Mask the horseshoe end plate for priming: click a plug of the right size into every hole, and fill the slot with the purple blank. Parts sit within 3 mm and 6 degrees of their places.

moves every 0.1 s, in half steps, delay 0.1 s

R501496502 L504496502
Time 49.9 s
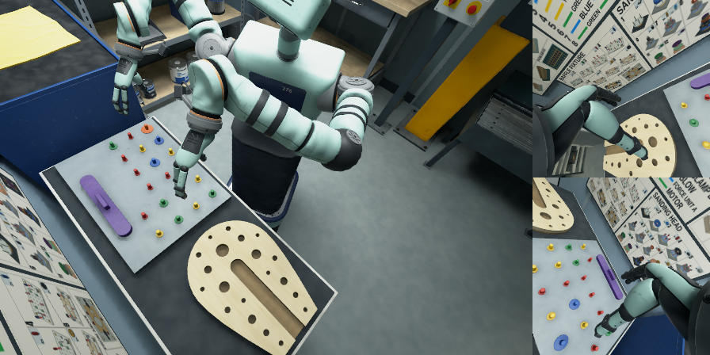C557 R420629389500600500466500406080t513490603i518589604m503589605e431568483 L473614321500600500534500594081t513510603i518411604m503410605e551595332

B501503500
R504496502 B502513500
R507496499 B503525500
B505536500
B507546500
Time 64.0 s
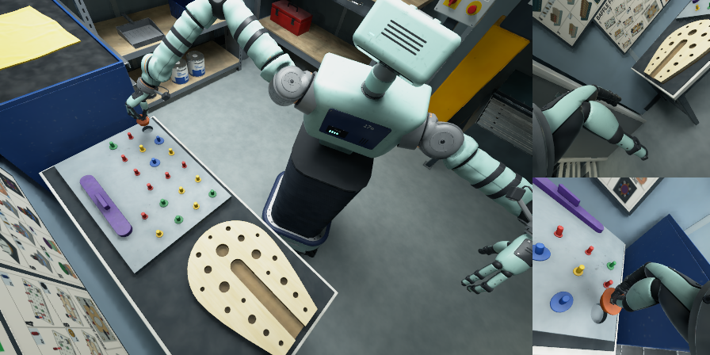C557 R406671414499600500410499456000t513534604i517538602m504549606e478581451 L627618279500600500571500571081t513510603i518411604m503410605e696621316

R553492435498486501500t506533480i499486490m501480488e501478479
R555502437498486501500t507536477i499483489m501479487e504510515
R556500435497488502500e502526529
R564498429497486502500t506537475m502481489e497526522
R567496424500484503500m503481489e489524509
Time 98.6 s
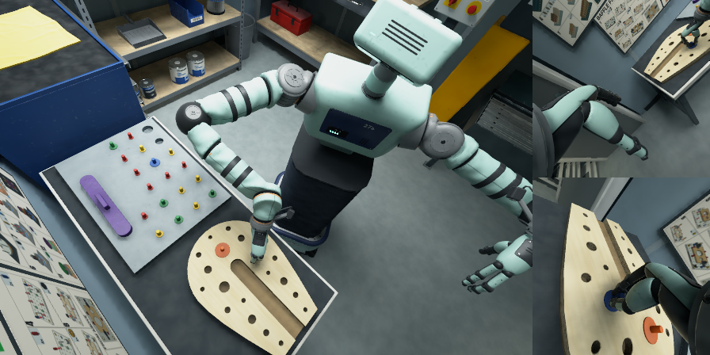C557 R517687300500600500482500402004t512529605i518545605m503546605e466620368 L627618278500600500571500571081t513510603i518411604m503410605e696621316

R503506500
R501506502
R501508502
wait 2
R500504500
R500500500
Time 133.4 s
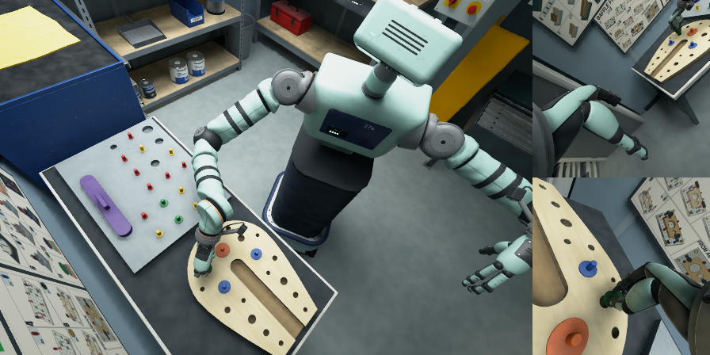C557 R480682288500600500467500406003t513530604i518549606m503544604e471654381 L627618278500600500571500571081t513510603i518411604m503410605e696620316

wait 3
R500498503
R500500503
R501502502
R501502502
R500504503
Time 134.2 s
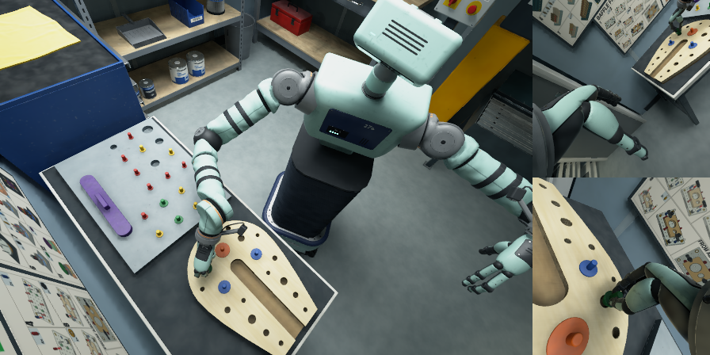C557 R480683288500600500467500406003t513530604i518549606m503544604e471654381 L627618278500600500571500571081t513510603i518411604m503410605e696620316

R500508503
R498508501
R500506500
R501506502
R500504503
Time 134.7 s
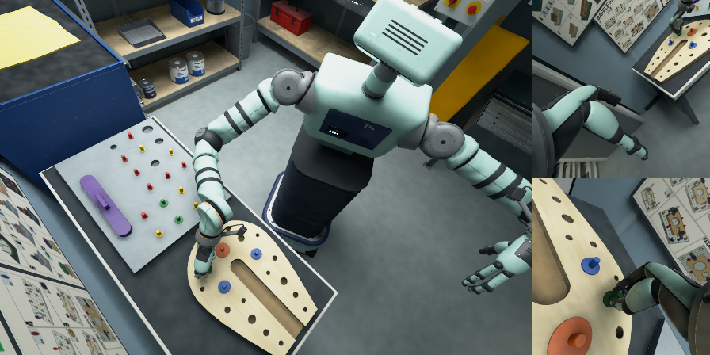C557 R480686287500600500467500406003t513530604i518549606m503544604e472655381 L627618278500600500571500571081t513510603i518411604m503410605e696620316

hold
R500498503
hold
hold
hold
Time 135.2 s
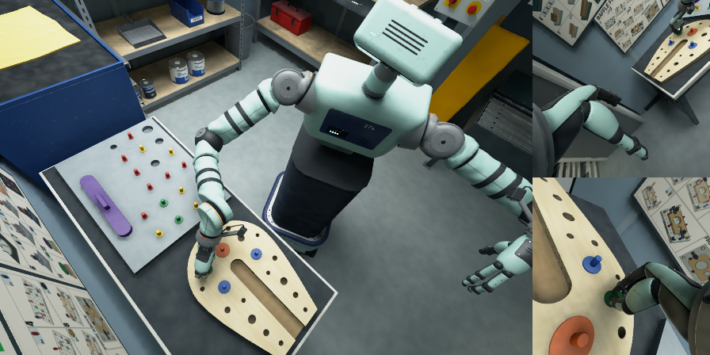C557 R480687288500600500467500406004t513530604i518548606m503544604e472656381 L627618278500600500571500571081t513510603i518411604m503410605e696620316

hold
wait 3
R498500501
R498504501
R500506503
R500506503
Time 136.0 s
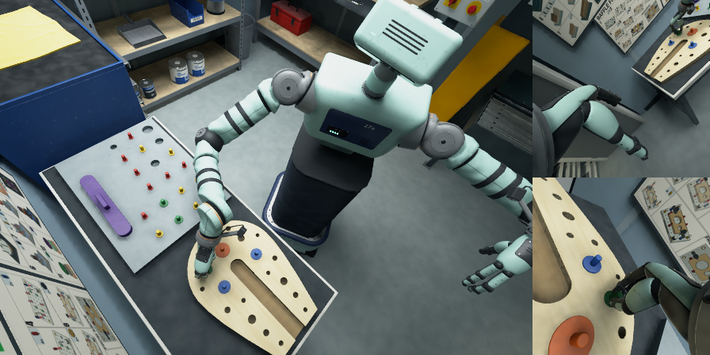C557 R480687288500600500467500406003t513530604i518548605m503544604e472656382 L627618279500600500571500571081t513510603i518411604m503410605e696620316

hold
hold
R498500501
R498494501
R500492503
R500488503
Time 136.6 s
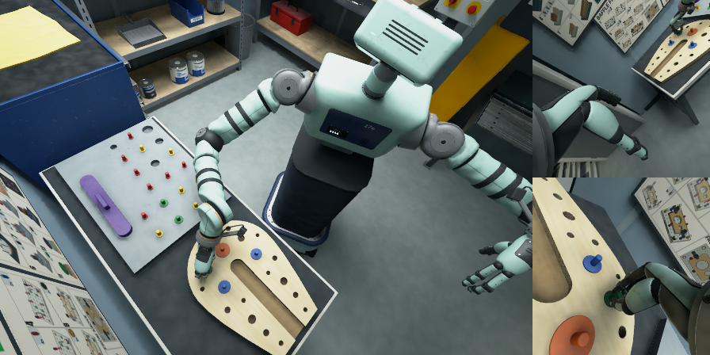C557 R480687288500600500467500406004t513529604i518548605m503544604e472656382 L627618278500600500571500571081t513510603i518411604m503410605e696621316

hold
hold
hold
hold
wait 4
Rt501505499i499496499
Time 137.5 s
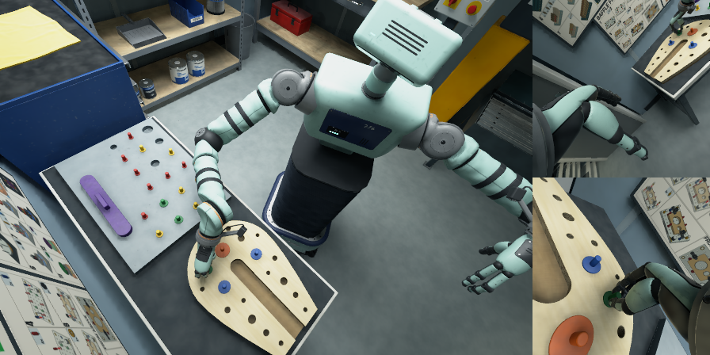C557 R480686288500600500467500406004t513529604i518549606m503544604e472656382 L627618278500600500571500571081t513510603i518411604m503410605e696620316

Rt500501500i500499500
Rt500499500i500501500m500501500
Rt500498500i500501500m500502500
Ri500502499m500503500
Rt500497499i500503499m500504500
Rt500493500i500508500m500511501
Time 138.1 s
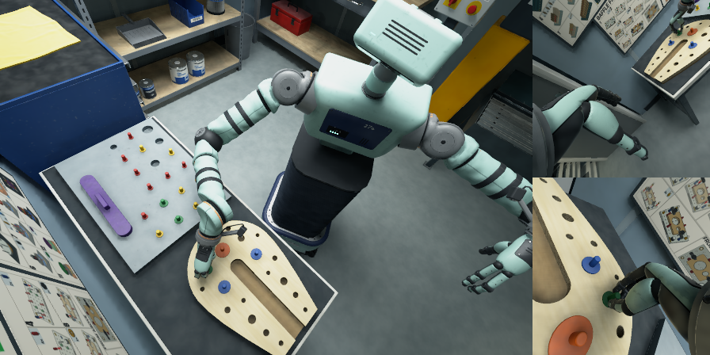C557 R480686288500600500467500406009t513527605i518551605m503546604e472656382 L627618278500600500571500571081t513510603i518411604m503410605e696620316

Rt500492500i500509500m500512501
Rm500510501
Rt500497500
hold
Rm500501500
hold
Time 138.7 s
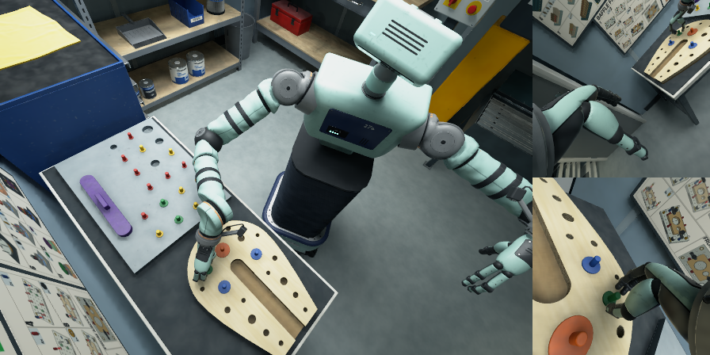C557 R480686288500600500467500406028t513519604i518560605m503559605e472656381 L627618278500600500571500571081t513510603i518411604m503410605e696620316

hold
R500488503
R500480503
R500472503
R497464505
R485458517500502500500
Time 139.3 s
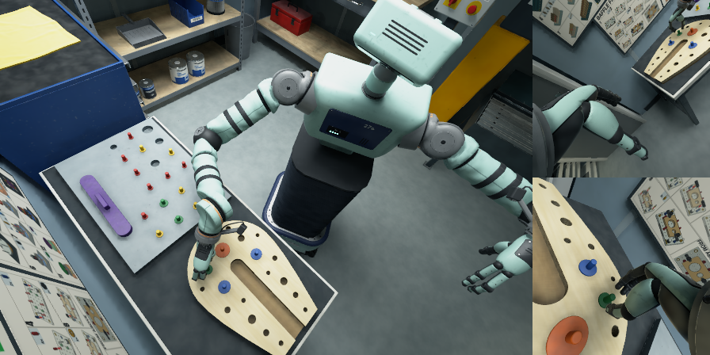C557 R480682288500600500467500406028t513519604i518560605m503560605e471654381 L627618278500600500571500571081t513510603i518411604m503410605e696620316

R474458531500504500500
R462466545500508500500
R451476557502510499500e476490547
R442486566502512499500
R440494573500512500500
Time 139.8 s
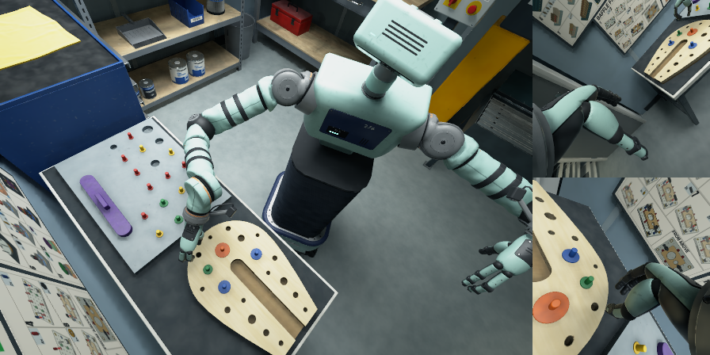C557 R468673301500600500460500408028t513519604i518560605m503560605e464649393 L627618278500600500571500571081t513510603i518411604m503410605e696621316

R441496574500512500500
R443496576501514502500
R444500575503514500500
R444502572502512499500
R442500571500512500500e498486565
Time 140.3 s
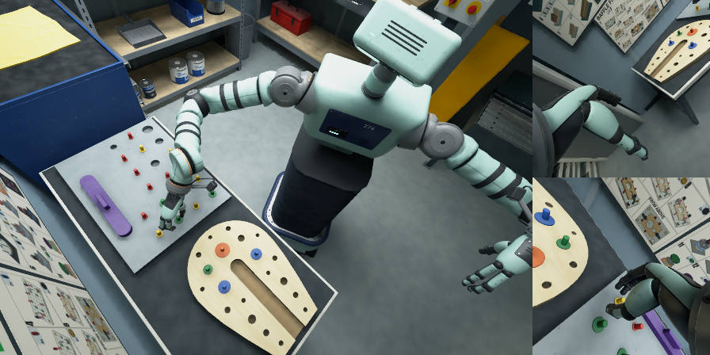C557 R454673319500600500450500413028t513519604i518560605m503560605e460644411 L627618278500600500571500571081t513510603i518411604m503410605e696621316

R442500571501512502500
R445506566501512502500
R453514557500510500500
R465524543500508500500
R478530530501506502500
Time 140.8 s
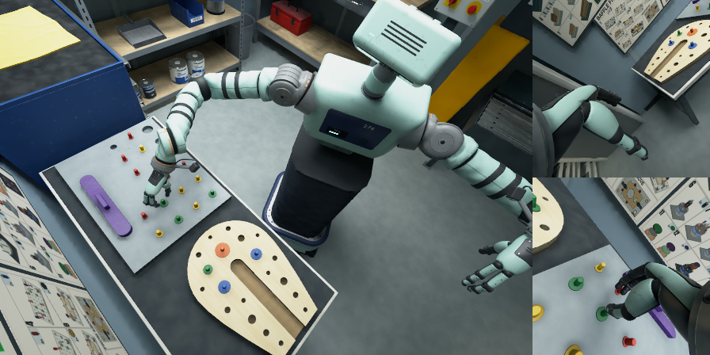C557 R439677337500600499441500419028t513519604i518560605m503560605e461641430 L627618279500600500571500571081t513510603i518411604m503410605e696621316

R491526517
R499518506
R501508502
hold
hold
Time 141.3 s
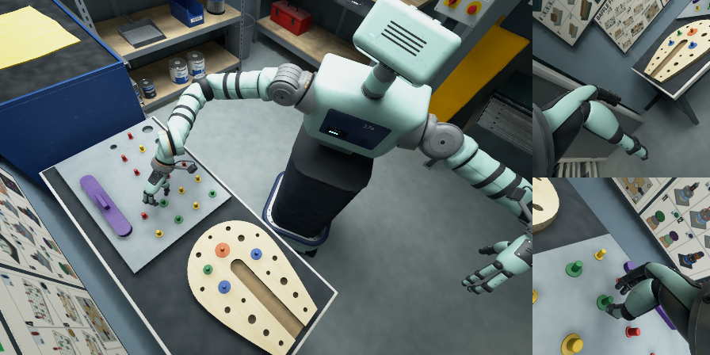C557 R437682339500600500440500420028t513519604i518560605m503560605e462644432 L627618278500600500571500571081t513510603i518411604m503410605e696621316

hold
hold
R503496500
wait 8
R501502502
R501508502
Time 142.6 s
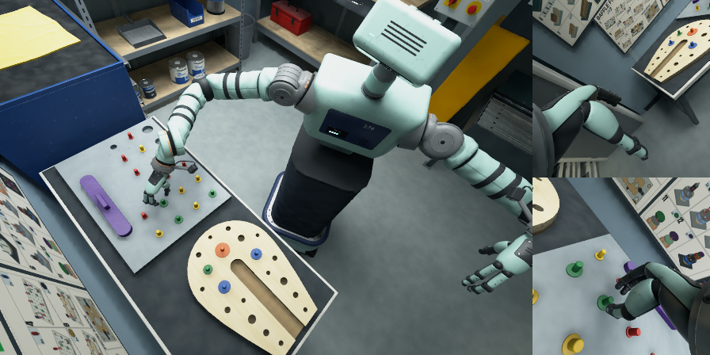C557 R437682339500600500440500420028t513519604i518560605m503560605e462644432 L627618278500600500571500571081t513510603i518411604m503410605e696621316

R503512500
R502514499
R500516500
R500516503
R501510504
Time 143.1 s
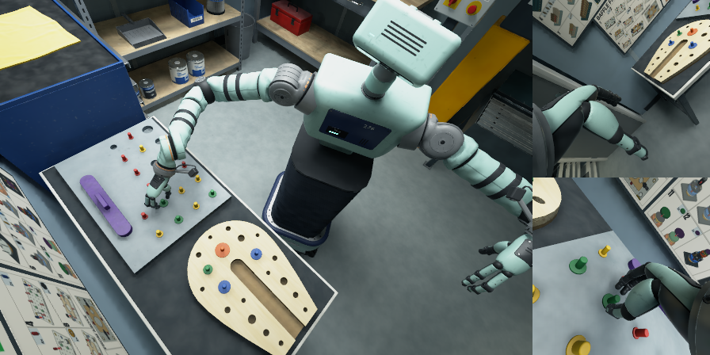C557 R437687339500600500440500420028t513519604i518560605m503560605e463646431 L627618278500600500571500571081t513510603i518411604m503410605e696621316

R500504503
R501500502
hold
hold
Rt500503500i500498500m500497500
Rt500505500i500496500m500495500
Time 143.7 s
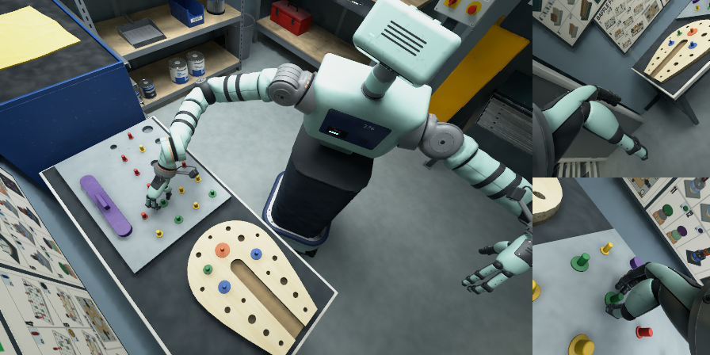C557 R437688339500600500440500420028t513519604i518560605m503560605e464647431 L627618278500600500571500571081t513510603i518411604m503410605e696621316

Ri500496500m500495500
Rt500504500i500495500m500495500
Rt500504500i500495500m500495500
Ri500495500m500495500
Rt500504500i500495500m500495500
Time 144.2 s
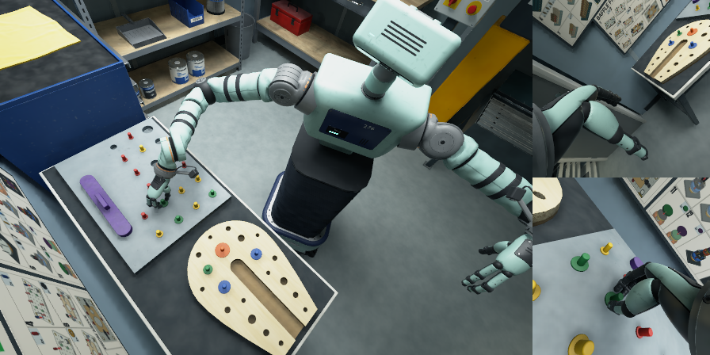C557 R437688339500600500440500420013t513526604i518552605m503551605e464647431 L627618278500600500571500571081t513510603i518411604m503410605e696621316

Rt500504500i500495500m500494500
Rt500504500i500495500m500494500
Rt500499500i500495500m500494500
Ri500494500m500499499
Rt500505499i499498499m500498499
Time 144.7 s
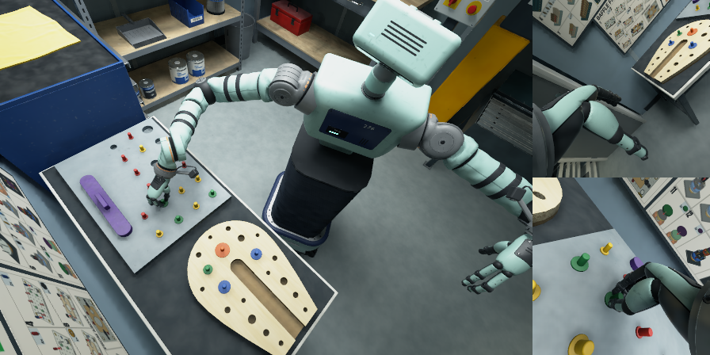C557 R437688339500600500440500420006t513526605i518546606m503545606e464647431 L627618278500600500571500571081t513510603i518411604m503410605e696621316

Rt500511497i499497498m500499498
Ri499499498
Rt500507498
Ri500497499m501497499
R500492500i500496499
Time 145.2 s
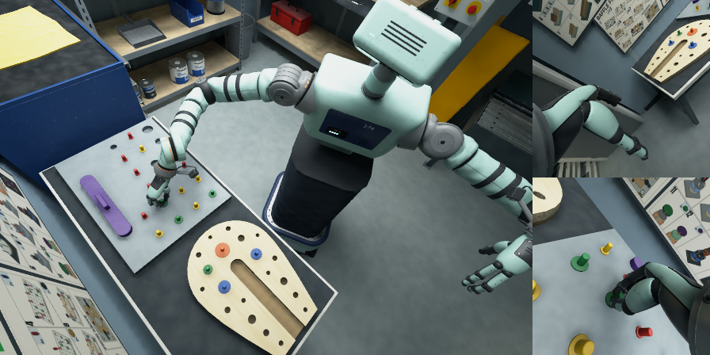C557 R437688339500600500440500420005t513529604i518548605m503546605e464647431 L627618278500600500571500571081t513510603i518411604m503410605e696621316

R500486500
R501480502
R504478502
R502472503
R500466503e495488497
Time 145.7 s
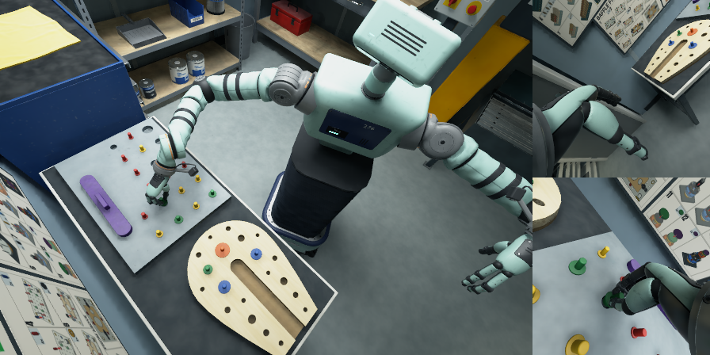C557 R438684339500600500440500420005t513529604i518547605m504546606e462644431 L627618278500600500571500571081t513510603i518411604m503410605e696621316

R506458501e493484495
R518452496500498500500e489476493
R540452486500494500500e489476486
R564462478502490499500
R581474470502486499500
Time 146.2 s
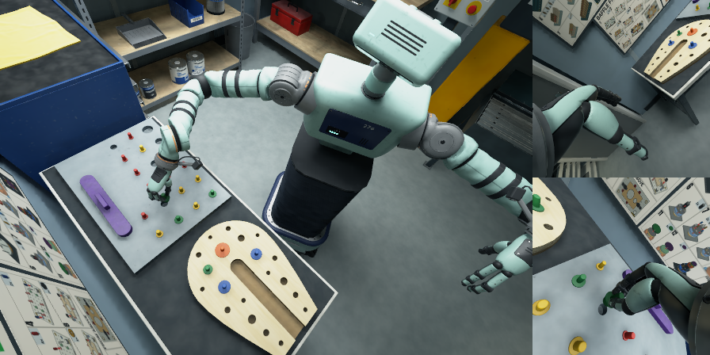C557 R444673337500600500442500418005t513529604i518547605m504546606e461640430 L627618278500600500571500571081t513510603i518411604m503410605e696621316

R587488465499484498500t501506498i499496498m500496498
R588492464499484498500t501507498i499495498
R590494465499484498500t501508498e498518448
R591496467499484498500e502524445
R594496467499484498500e505524438
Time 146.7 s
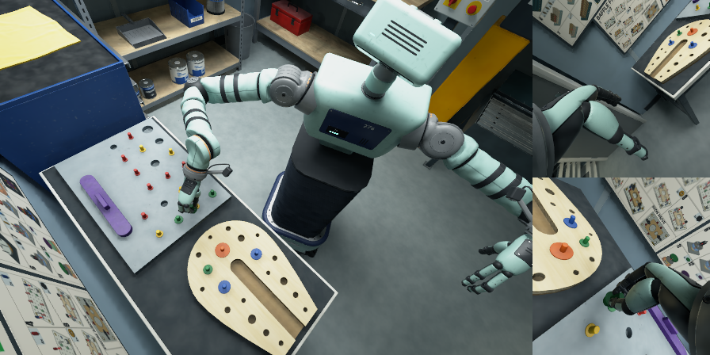C557 R468671327500600500455500411004t513529604i517547605m504546605e459639420 L627618278500600500571500571081t513510603i518411604m503410605e696621316

R594494467500484500500e508524433
R594498467500484500500e511528427
R591500464499486498500e517530425
R586506463500486497500e523532426
R574514467500488497500
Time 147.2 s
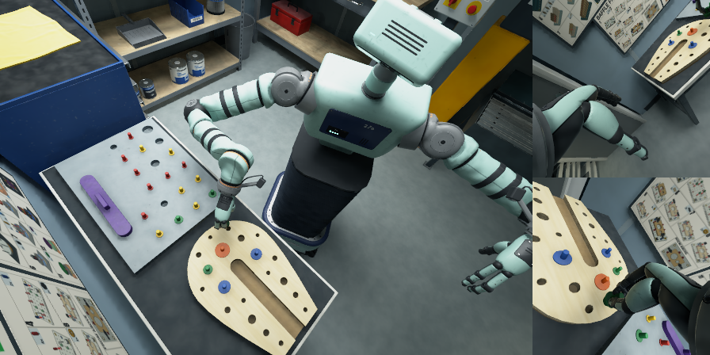C557 R495672316500600501469501405004t513529604i517547605m504546605e462648398 L627618278500600500571500571081t513510603i518411604m503410605e696620316

R558526477499490498500
R537534489
R516536498t500506498i500496499m500497499
R504526502500498500500t499505498
R500516500
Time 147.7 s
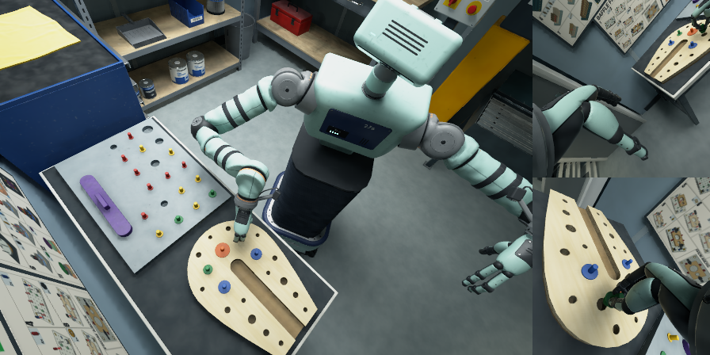C557 R504680312500600501474501404004t513529604i518547605m503546606e467655392 L627618278500600500571500571081t513510603i518411604m503410605e696620316

R498508501
Ri500497499
hold
hold
hold
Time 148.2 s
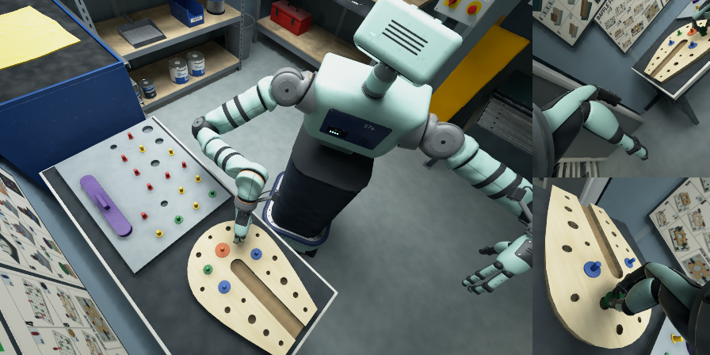C557 R504682312500600501474501403005t513529604i518547605m503546606e468656393 L627618278500600500571500571081t513510603i518411604m503410605e696620316

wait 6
R500498503
R500502503
R500506503
R500508503
R500510503
R500512503
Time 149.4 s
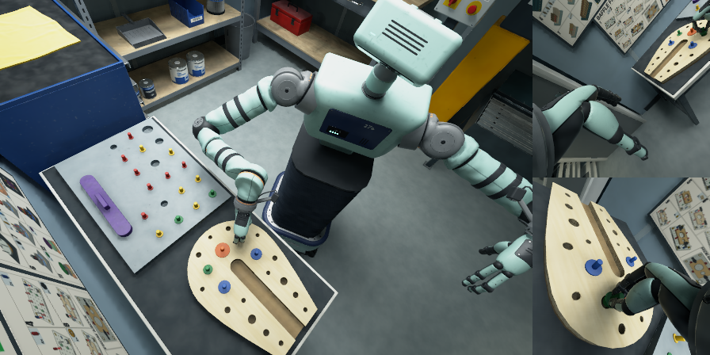C557 R504684312500600501474501403005t513529604i518547605m503546606e468657394 L627618278500600500571500571081t513510603i518411604m503410605e696620316

R500512503
R500508503
R501504502
hold
hold
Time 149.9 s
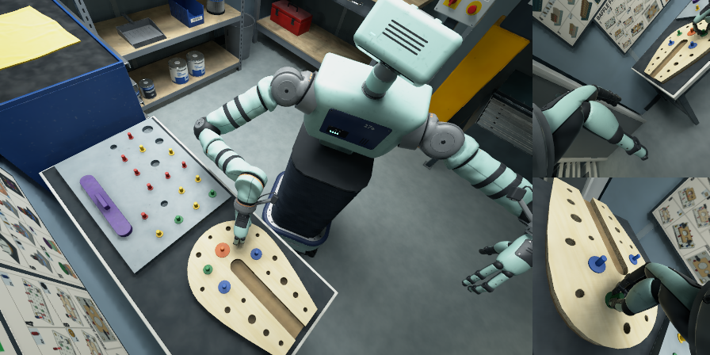C557 R504687312500600501474501403005t513529604i518547605m503546606e469658395 L627618278500600500571500571081t513510603i518411604m503410605e696620316

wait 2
Rt501507499
Ri500497499
R500498503
Rt501508497i499496498
R498500501i499496498
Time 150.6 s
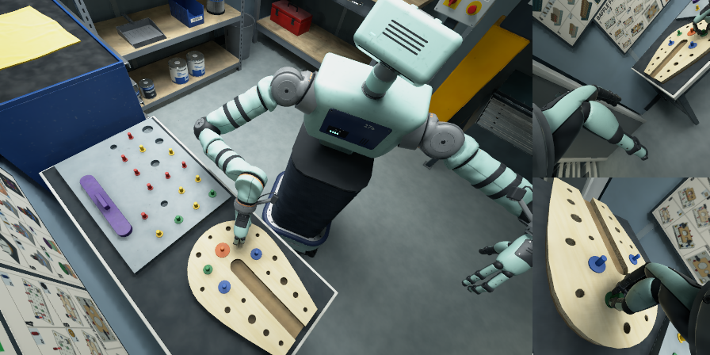C557 R504687312500600501474501403004t513529605i518547605m503546606e468658395 L627618278500600500571500571081t513510603i518411604m503410605e696621316

R498504501
R500506500t500508498
R500506500
R498506501
hold
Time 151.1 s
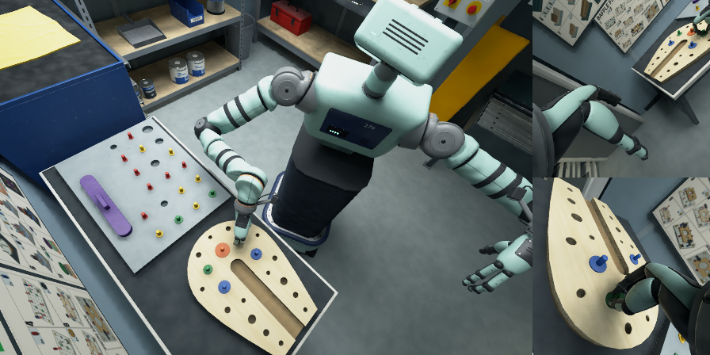C557 R504688312500600500474500403004t513529605i518546604m503545605e469659395 L627618279500600500571500571081t513510603i518411604m503410605e696621316

R498500501
R500498503
R500494503
R500490503
Rt499507498i500497500
Rt499508497i500497499
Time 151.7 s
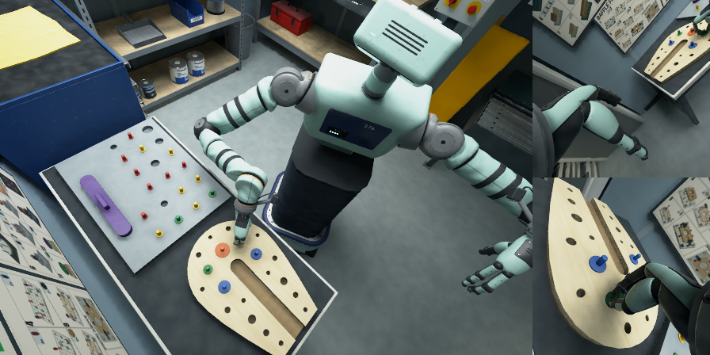C557 R504687312500600501474501403004t513529605i518546605m503545606e469658395 L627618278500600500571500571081t513510603i518411604m503410605e696621316

hold
R498494501i500496498
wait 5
Rt499507498i499497499
Rt500503499i500499499m500499499
Rt500499500i500501500m500501500
Rt500499500
Rt500498500i500502500m500502500
Rt500498500i500502500m500503500
